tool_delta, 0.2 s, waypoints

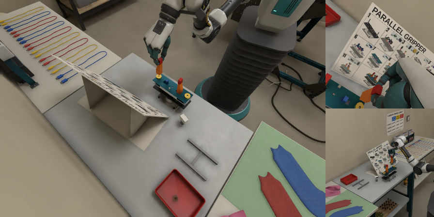R -4 408 448, -1 100 -1, -65 -1 -76, 5, tips 15 32 124, 16 60 125, 6 44 64, -10 41 57, -21 41 52. Base. Camera 630, 2 87 50, 100 -2 0

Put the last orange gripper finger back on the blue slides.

R530486507501500500495t501513496i502487495m500500499r499501499l500500500 B500500500
